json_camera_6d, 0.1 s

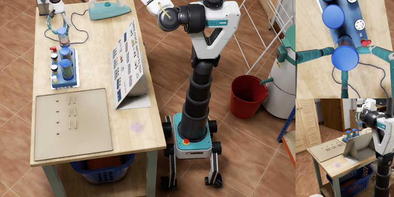R -467 -368 2005, -1 63 78, -77 -50 40, 53, tips 0 -32 199, 29 17 199, -28 16 199. Base. Camera 2414, 1 -62 -78
{"arm": {"position": [-0.467, -0.368, 2.005], "rotation": [-0.637, 0.598, -0.487, -0.771, -0.500, 0.395], "gripper": 0.053, "thumb": [0.000, -0.032, 0.199], "index": [0.029, 0.017, 0.199], "middle": [-0.028, 0.016, 0.199]}, "base": [0.000, 0.000, 0.000]}

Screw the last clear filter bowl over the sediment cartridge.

{"arm": {"position": [-0.467, -0.342, 2.038], "rotation": [-0.637, 0.597, -0.487, -0.770, -0.501, 0.394], "gripper": 0.038, "thumb": [0.000, -0.017, 0.196], "index": [0.007, 0.004, 0.193], "middle": [-0.007, 0.004, 0.193]}, "base": [0.000, 0.000, 0.000]}
